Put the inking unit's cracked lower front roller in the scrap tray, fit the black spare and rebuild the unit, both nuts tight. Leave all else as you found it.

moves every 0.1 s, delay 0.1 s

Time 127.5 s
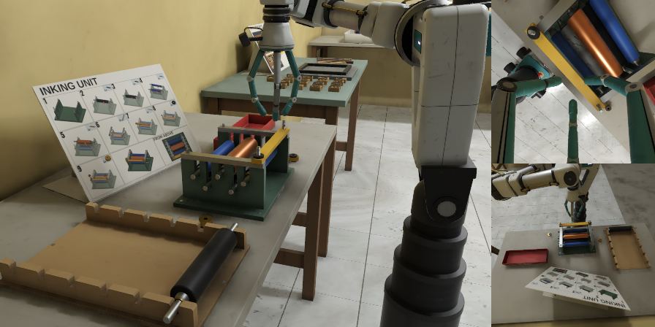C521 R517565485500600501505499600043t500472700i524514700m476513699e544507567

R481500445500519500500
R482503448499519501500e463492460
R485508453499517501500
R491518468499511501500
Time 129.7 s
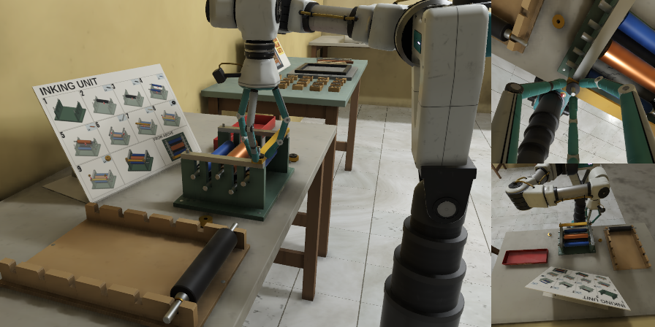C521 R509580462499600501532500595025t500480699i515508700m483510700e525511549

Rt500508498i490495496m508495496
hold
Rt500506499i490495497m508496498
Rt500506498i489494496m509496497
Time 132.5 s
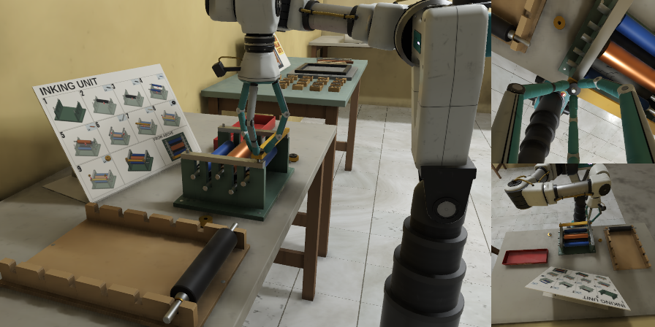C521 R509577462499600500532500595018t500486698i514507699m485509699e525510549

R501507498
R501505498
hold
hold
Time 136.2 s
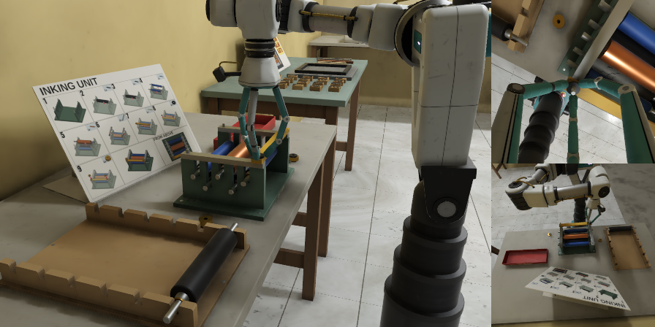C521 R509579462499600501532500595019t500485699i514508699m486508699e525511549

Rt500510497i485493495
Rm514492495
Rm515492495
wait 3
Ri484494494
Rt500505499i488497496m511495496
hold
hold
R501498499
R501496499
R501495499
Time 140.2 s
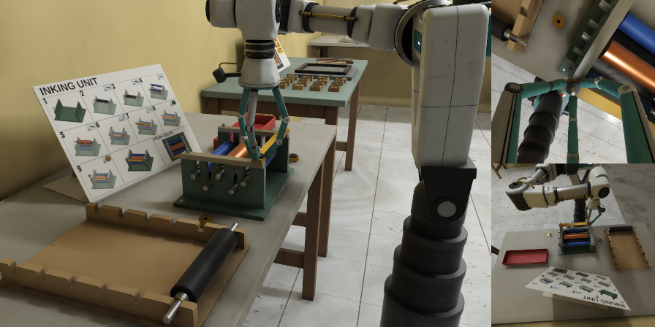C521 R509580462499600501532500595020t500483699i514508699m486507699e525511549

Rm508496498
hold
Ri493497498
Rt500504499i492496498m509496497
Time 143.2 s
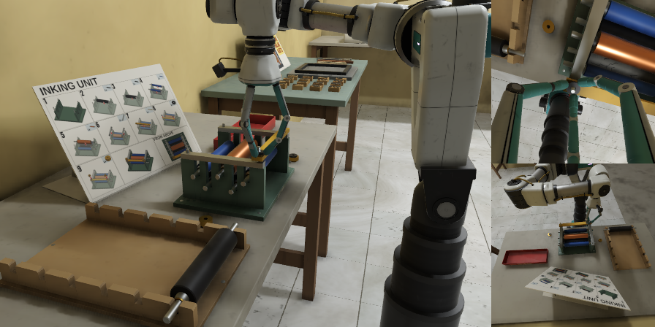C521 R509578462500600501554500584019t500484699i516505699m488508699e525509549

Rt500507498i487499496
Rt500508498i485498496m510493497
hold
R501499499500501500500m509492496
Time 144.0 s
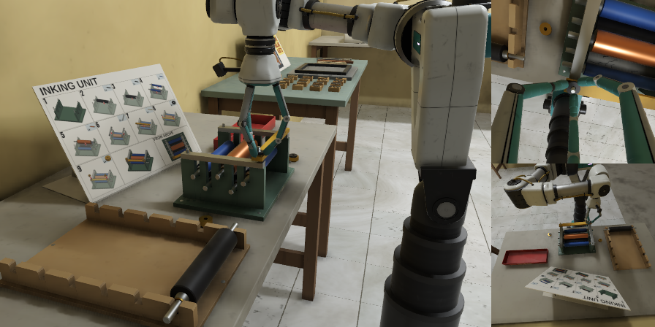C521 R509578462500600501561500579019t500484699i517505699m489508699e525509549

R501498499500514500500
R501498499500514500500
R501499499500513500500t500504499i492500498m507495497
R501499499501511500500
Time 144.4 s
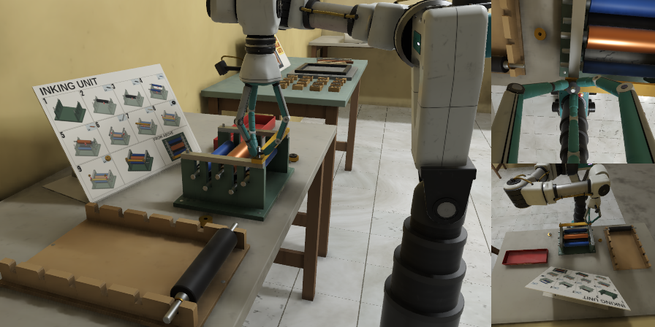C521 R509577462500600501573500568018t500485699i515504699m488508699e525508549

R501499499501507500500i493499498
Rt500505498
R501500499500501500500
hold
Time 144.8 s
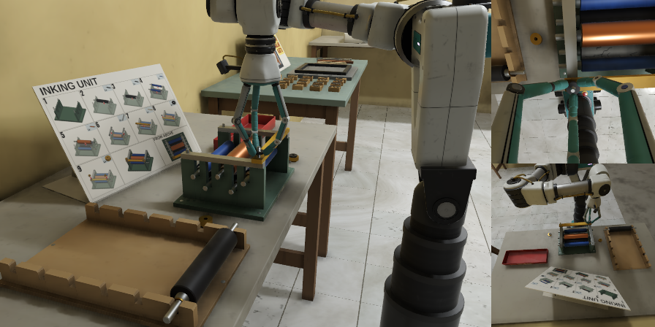C521 R509577462500600501579499562018t500484699i515505699m488508699e525508549

hold
R501496499
R501494499i494498498m509496497
R500491499
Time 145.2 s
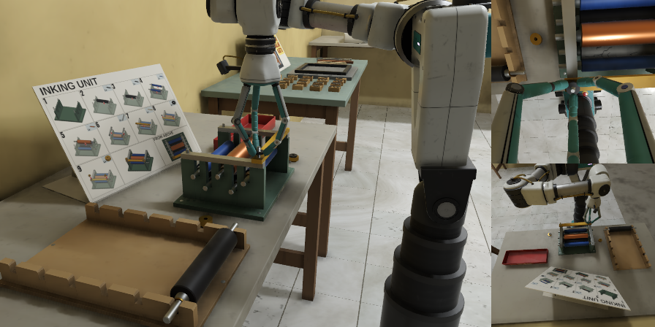C521 R509577462500600501579500562018t500484699i515505699m488508699e525508549

R500490499
R500487499
R500487498
R496490495
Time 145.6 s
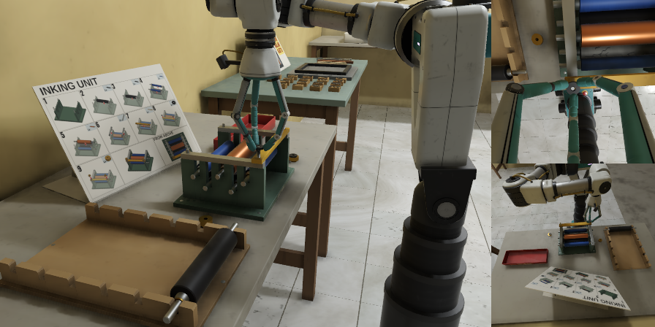C521 R509573462500600501579500562018t500484698i516504699m488509699e526506549

R489495492
R480497488500501500500
R472497485
R466496482500502500500
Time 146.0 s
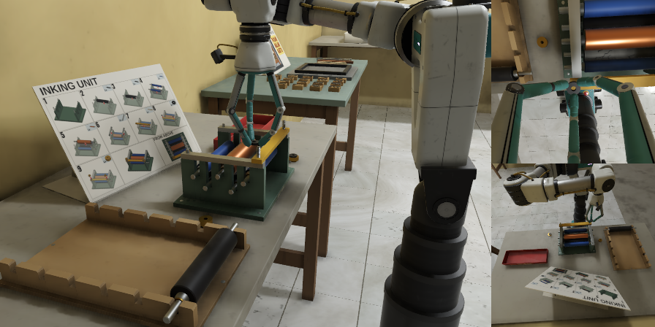C521 R504572460500600501579500561018t500485698i516505699m488509699e523505545

R463496480i493497497
R461497477
R461500476500501501500e486498473
R468508479
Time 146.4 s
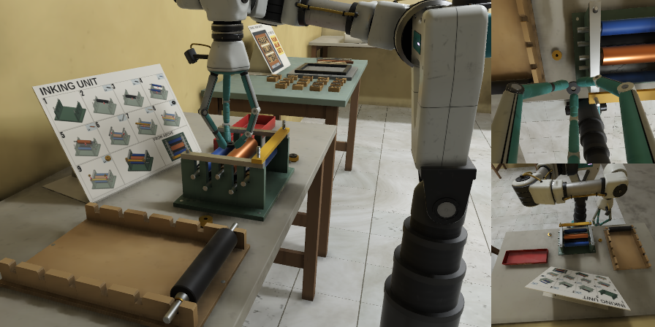C521 R490571453501600501580499560018t500485698i516504699m488509699e517505535

R477518484500501501500
R488530491500501501500
R494538496
R497543498t499504499i494498498m509494496
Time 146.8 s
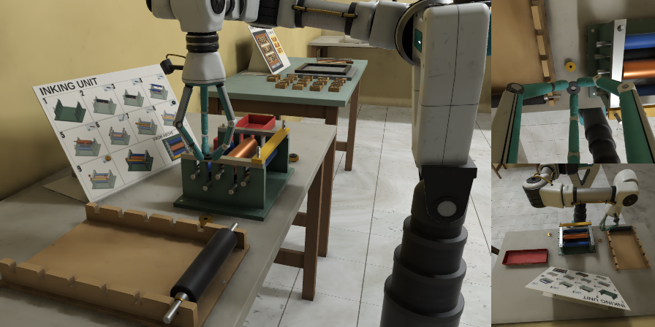C521 R482578448501600501581499559018t500485698i516504699m488509699e514509530

R498545498
R498545498
R498544498
R499537498
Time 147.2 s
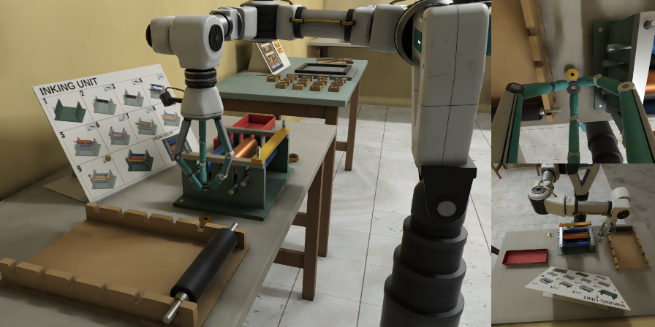C521 R481595448500600501581499559018t500484698i517504699m489508699e513518530

R500529499
R501519499
R502511499
R502506499
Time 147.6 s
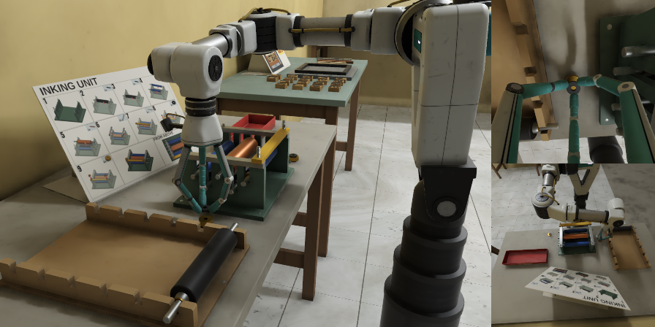C521 R481605448500600501581499559018t500484698i517504699m489508699e513523529

R501502499
hold
hold
Rt499505499i493499499m507494497
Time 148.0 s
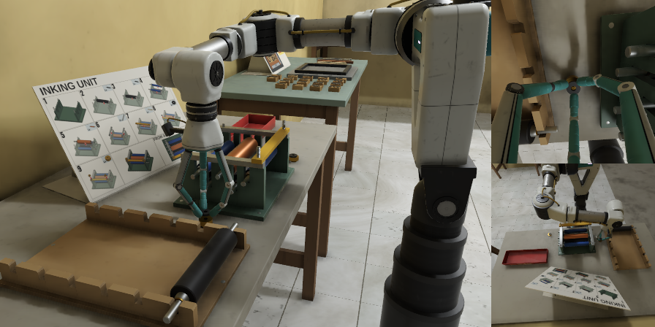C521 R481606448500600501581500559018t500484698i517504699m489508699e513523529

hold
R500501499
R500503499
R501505499
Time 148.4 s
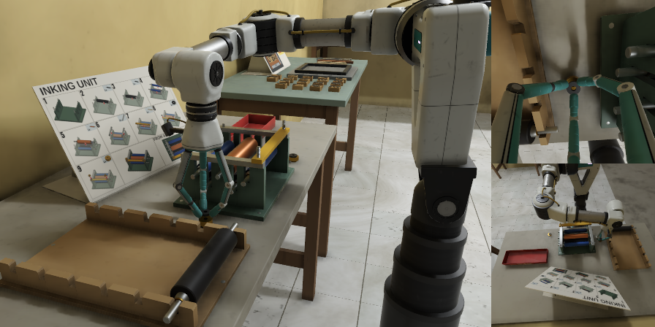C521 R481607448500600501581500559018t500484699i516504699m489508699e513523529

R501504499
R501503499
R501502499
R500502499
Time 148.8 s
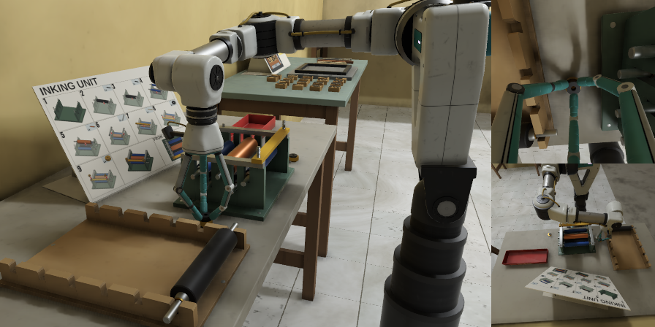C521 R481608448500600501581500559018t500484699i516504699m489508699e513524529

hold
hold
R501501499t499506498i491497497m509493496
R501502499t499507498i490496497m510493496
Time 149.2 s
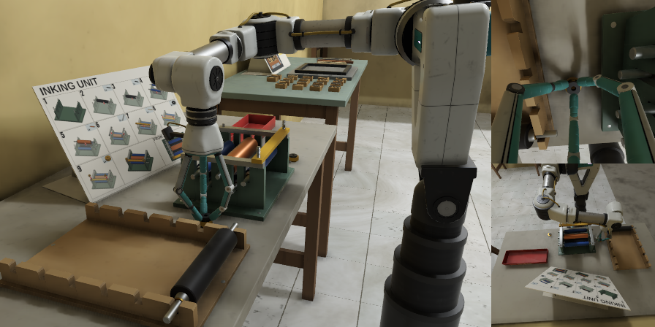C521 R481609448500600501581500559018t500485699i516504699m488508698e513524529

R501502499t499507498m511492496
R501502499t499507498
Rt499507498
Rt499507498
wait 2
Rt500504499i495498499m505496499
Rt500501500i500500501m500500501
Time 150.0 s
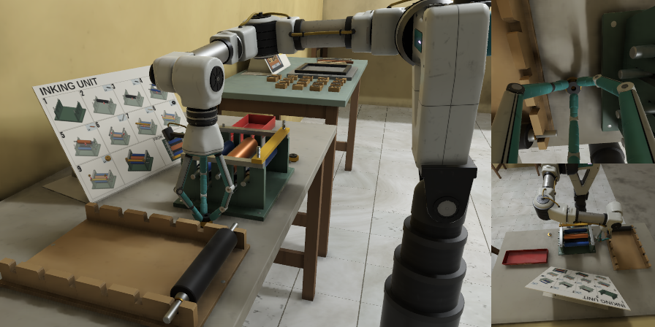C521 R481609448500600501581500559018t500485699i516504699m489508698e513525529

Rt500499500i501501500m499500500
Rt500498500i501501500m498501500
Rt500498500i502501499m498501500
Rt500497500i502502500m497502501
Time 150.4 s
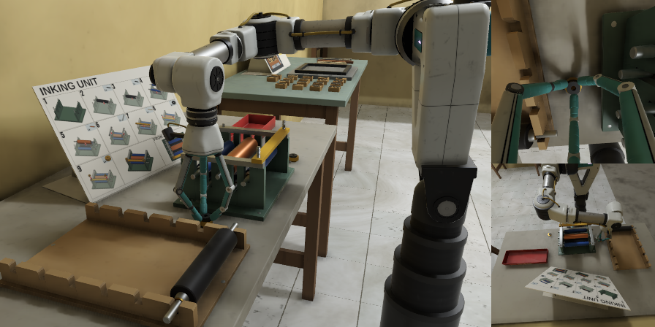C521 R481609448500600501581500559021t500482699i518505699m488509698e513525529

Rt500491500i506506500m490505501
Rt500491500i505507500m488505501
Rt500495500i503506500m490503501
Ri500503500m497500501
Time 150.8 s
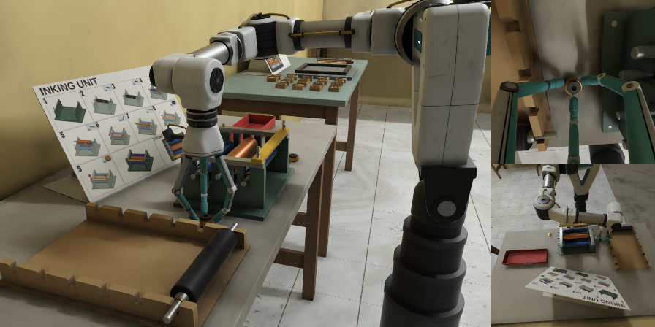C521 R481610448500600501581500559040t500473699i523511699m478514699e513525529

Rm501499500
Rm502499500
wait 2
R501492499t500493500i506504500m494504500
R500484499t500491500i507505500m492505500
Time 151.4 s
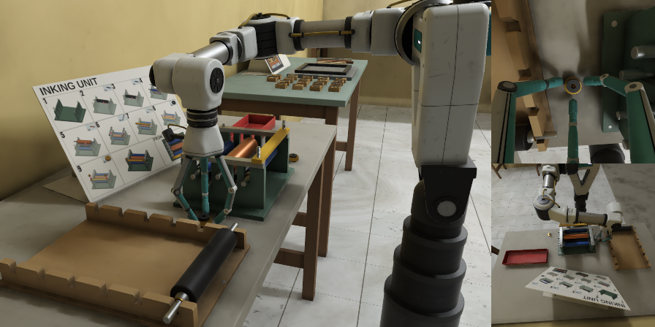C521 R481609448500600501581500559040t500473699i523513699m477513699e513525529

R501474500
R501467501i503502500
R502458502500501500500
R502450501500503500500
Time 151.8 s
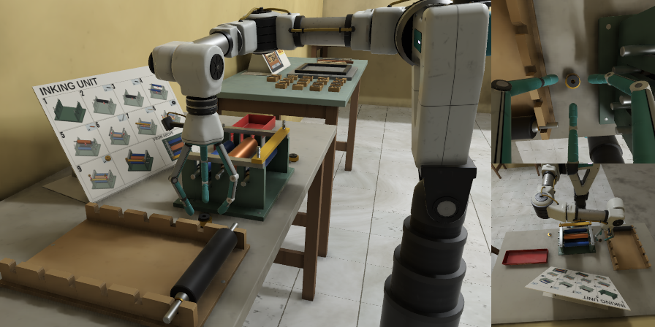C521 R481600448500600501581500559058t500465699i530518699m469518699e514519531

R503443502500508500500
R505439503500514500500e505466505
R506439504500518499500
R507444506501519499500
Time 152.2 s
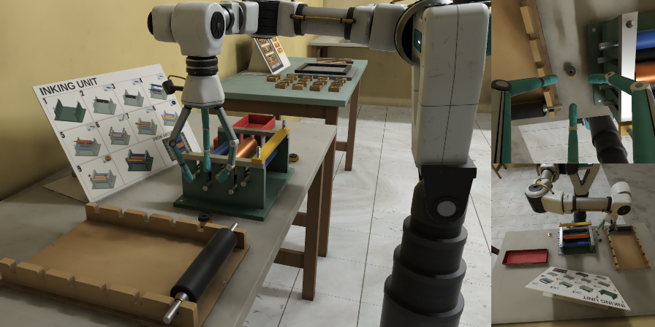C521 R482580449499600500587500549058t500465699i530518699m469518699e515507532

R515459515501520499500
R526474526500521500500
R536487536500522500500
R541495541500522500500
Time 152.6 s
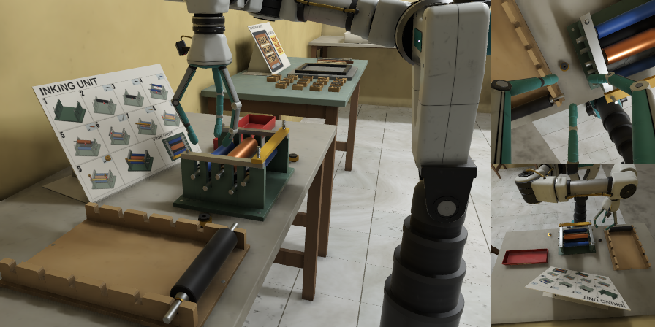C521 R490566458499600500598500522058t500465699i530518699m469518699e521501541

R543500542500522499500
R544502540500522499500
R543501540501522499500
R542501540501522499500e541500540
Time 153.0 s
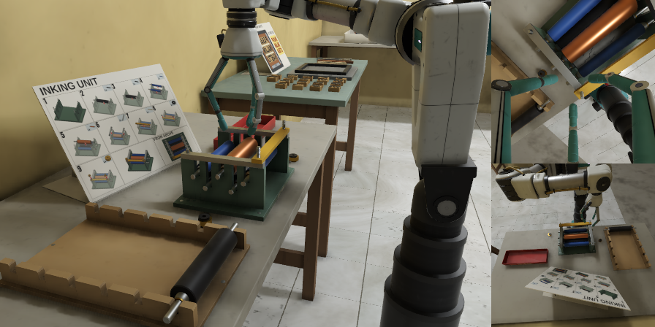C521 R504566471499600500600501497058t500465699i530518699m469518699e534501557

R540503539501522499500e544500539
R537507535500521499500
R527518524500514499500
R515529513
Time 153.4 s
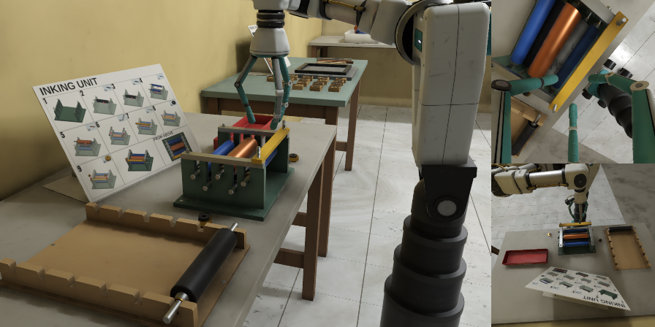C521 R518568485499600500596501471058t500465699i530518699m469518699e548503570

R505533504
R500530499
R500522498501500500500
R500515497
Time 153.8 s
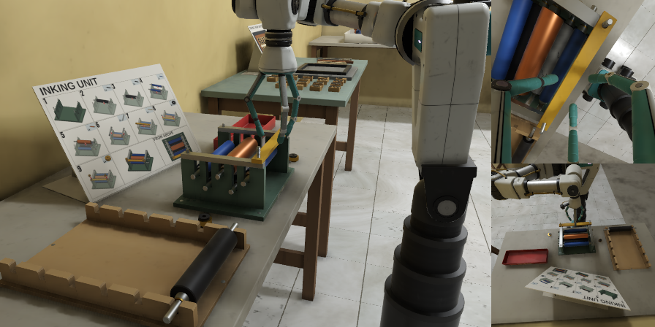C521 R520579488501600500595499468058t500465699i530518699m469518699e549509571

hold
R500502498
R501500499
hold
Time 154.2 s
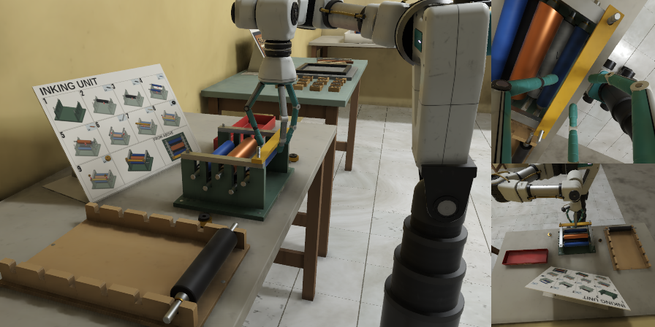C521 R520582487500600501595500468058t500465699i530518699m469518699e548510570

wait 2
Rt500504500i496498500m504498500
hold
Rt500504500i496498500m504498500
Rt500504500i496497500m504498500
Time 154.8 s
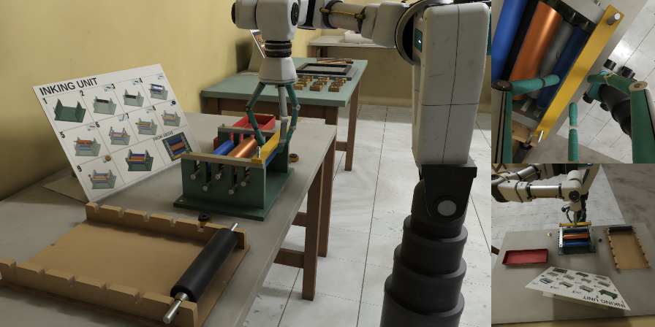C521 R520582487500600501595500468051t500468699i527516699m472516699e548510571

Rt500504500i496497500m504498500
Rt500504500i496497500m504497500
Rt500504500i496498500m504497500
Rt500504500i496498500m504498500
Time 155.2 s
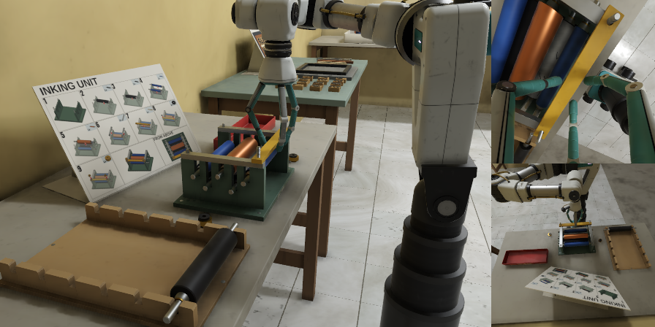C521 R520582487500600501595500468040t500473699i522513699m477513699e548510571

Rt500504500i496498500m504498500
Rt500499500i496498500m504498500
Ri496498500m504498500
Ri496498500m504498500
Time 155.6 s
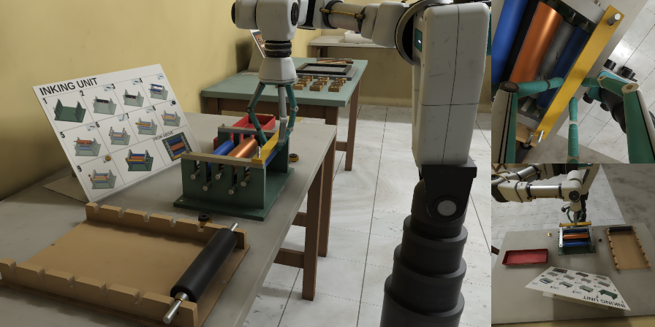C521 R520582487500600501595500468032t500475699i518511699m482511699e548510570

Ri496497500m504498500
Ri496497500m504497500
Rt500499500i496497500m504497500
Ri496497500m500499500
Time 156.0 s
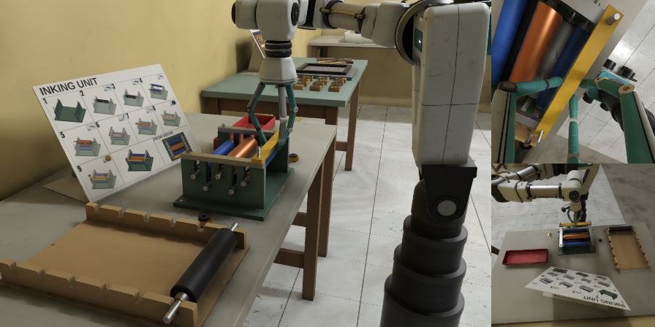C521 R520582487500600501595500468027t500473699i514509700m486509700e548510571

Ri495497500
Ri495497500
R500498499t500499500i495496499
R501496499i494495499
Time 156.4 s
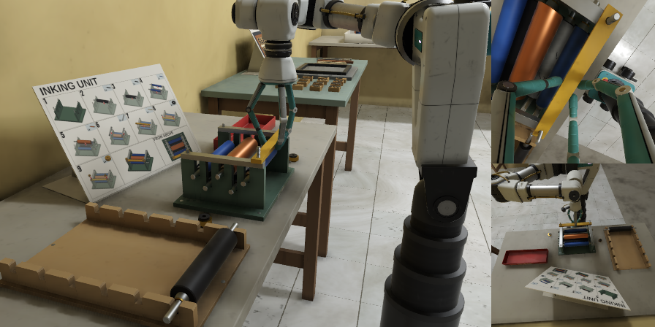C521 R520582487500600501595500468025t500472699i510507700m486508700e548510571

R500495499
R500493499i495495499
R500492499i498496499m501500500
R500491499t500510497i486489493m513493495
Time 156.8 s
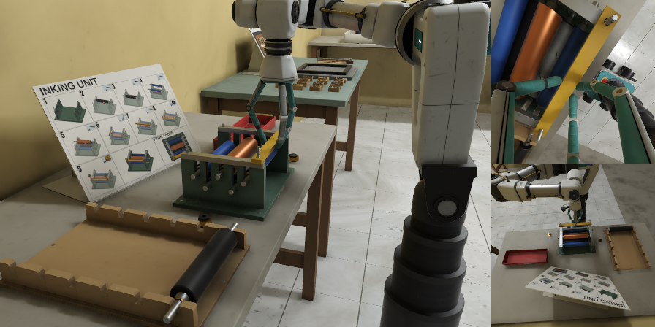C521 R520581487501600501595500468024t500472699i507507701m486508700e549509571

R500492498t500521494i475482486m525485489
Rt500527491i467478480m532481483
Rt500520493i469479481m528486486
Rt500515495i468485482m529491487
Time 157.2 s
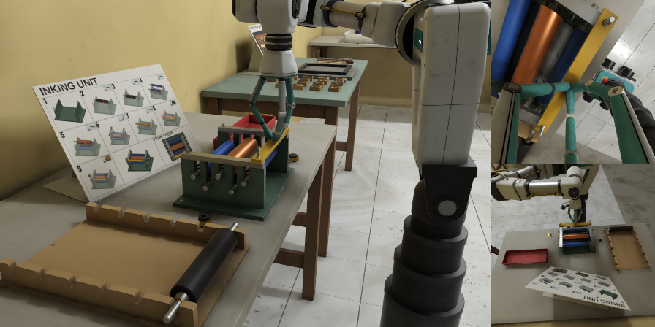C521 R520579487500600501595500468001t500489694i501497697m494496695e549508570

R501499499t500490506i502504503m497510505
Rt500493506m500508505
Rt500495504m501507503
Rt500503501m504501501
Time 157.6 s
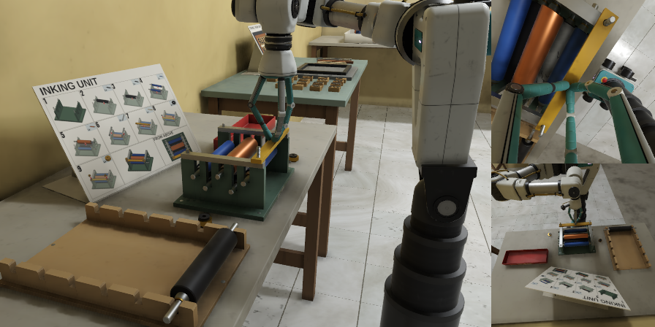C521 R520579487500600501595500468007t500483699i503501700m492503700e549508570

Rt500505500m505498500
Rt500505500m505498500
Rt500505500i502503499m501500499
Rt500498500i509506499m493505499
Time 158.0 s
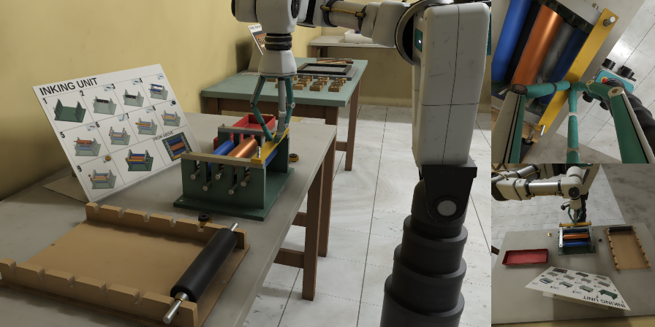C521 R520579487500600501595500468002t500488700i505501700m494503700e549508570

Rt500490500i513509499m488508499
Rt500485500i516510500m484509500
Rt500483500i516509500m484509500
Rt500486500i513507500m487507500
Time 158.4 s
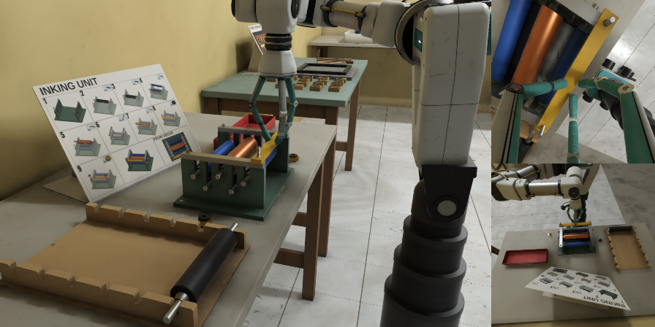C521 R520579487500600501595500468032t500477700i519511699m481511700e549508570

hold
Ri503502500
hold
hold
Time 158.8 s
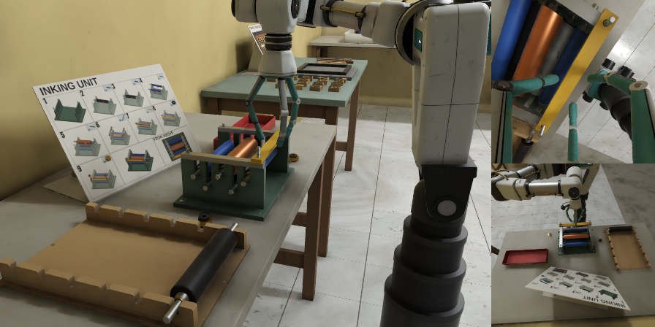C521 R520579487500600501595500468055t500466700i529517699m470517700e549508570

hold
R501500499
R501502499
R501504499
R501505499
R501506499
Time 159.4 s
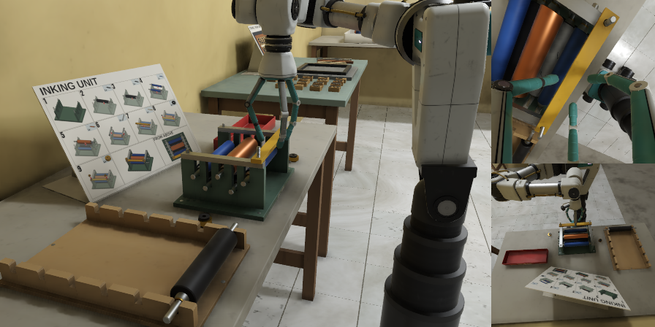C521 R520580487500600501595500468055t500466700i529517699m470517700e549509571

R500506499
R500505499
hold
hold
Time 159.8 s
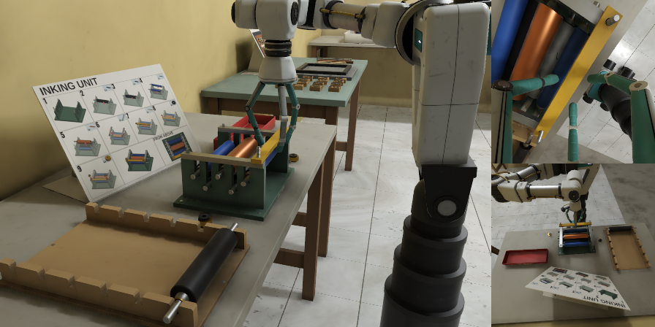C521 R520582488500600501595500468055t500466700i529517699m470517700e549510571

hold
Rt500504500i497499500m503498500
Rt500505500i496498500m504498500
Rt500505500i496498500m504498500
Rt500505500i496497500m504498500
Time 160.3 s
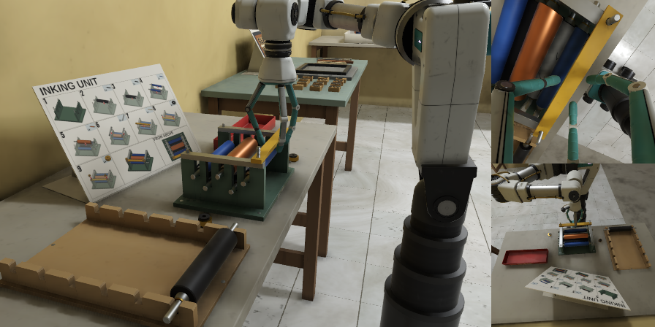C521 R520582488500600501595500468047t500470700i526515699m474515700e549510571

Rt500505500i496498500m504498500
Rt500505500i496498500m504498500
Rt500505500i496498500m504498500
Rt500500499i496498500m504497500
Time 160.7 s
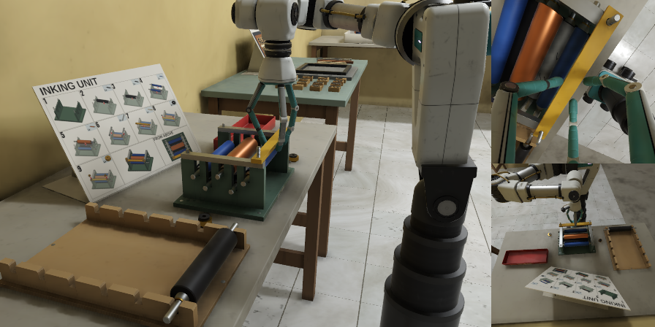C521 R520582488500600501595500468036t500476700i521512699m479513699e549510571

Rt500499500i496498500m504497500
Ri496498500m504498500
Ri496497500m504498500
Ri496497500m505497500
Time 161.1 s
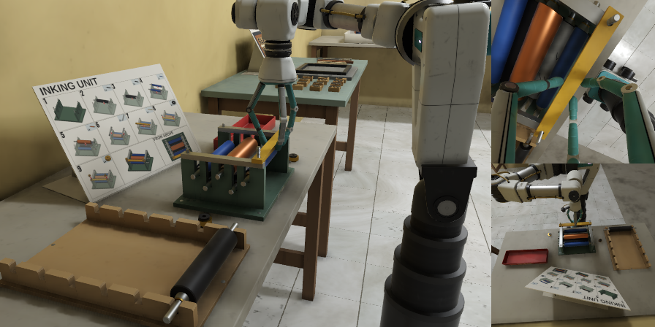C521 R520582488500600501595500468031t500474700i517510699m483510700e549510571

Ri496497500m500499500
Ri496497500
Ri496497500
Ri495496500
Ri495496500
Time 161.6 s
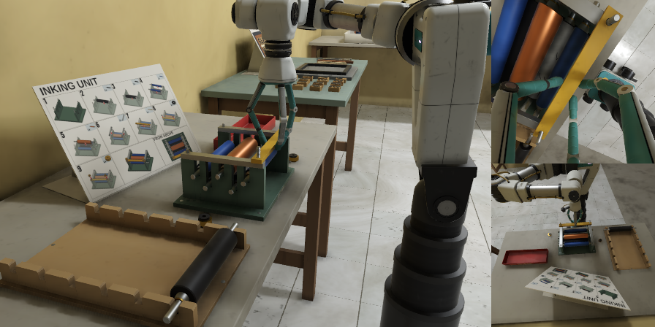C521 R520582488500600501595500468028t500474700i513509700m483510700e549510571

Ri494496499
Ri493495499
hold
Ri494494499
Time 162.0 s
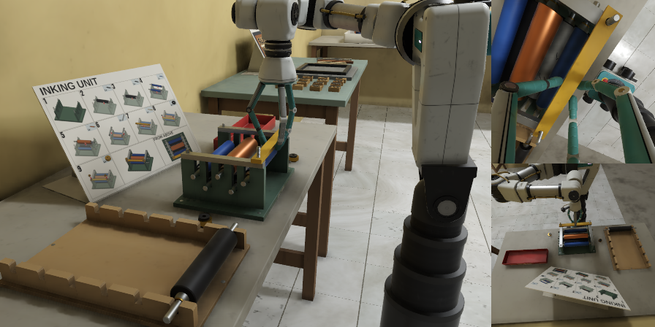C521 R520582488500600501595500468025t500474700i509508701m483509700e549510571

Ri493494499
Rt500512497i485489493m513493496
Rt500528490i467478480m533481485
Rt500543481i453469464m547473471
Rt500545480i457467466m540473473
